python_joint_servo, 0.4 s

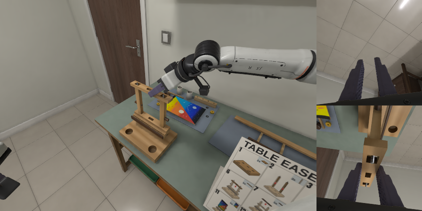R joints 102 57 -98 112 -104 50 -148, 580 -171 1076, 60 35 -72, -50 87 0, 31. L joints 114 58 -112 135 -103 97 -35, 387 307 1013, 27 36 -90, -92 36 -13, 24. Torso joints 401. Base. Head -20 40. Camera 150 -29 1379, 72 -26 -64, -34 -94 0
right.servo_j([1.783, 1.000, -1.712, 1.946, -1.823, 0.869, -2.588])
right.gripper.move(0.031)
left.servo_j([1.989, 1.016, -1.950, 2.360, -1.796, 1.690, -0.616])
left.gripper.move(0.024)
torso.move(0.401)
base.move(0.000, 0.000, 0.000)
head.move(-0.350, 0.697)

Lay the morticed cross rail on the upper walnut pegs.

right.servo_j([1.763, 1.001, -1.720, 1.949, -1.850, 0.851, -2.576])
right.gripper.move(0.000)
left.servo_j([1.988, 1.015, -1.950, 2.359, -1.796, 1.689, -0.617])
head.move(-0.347, 0.698)
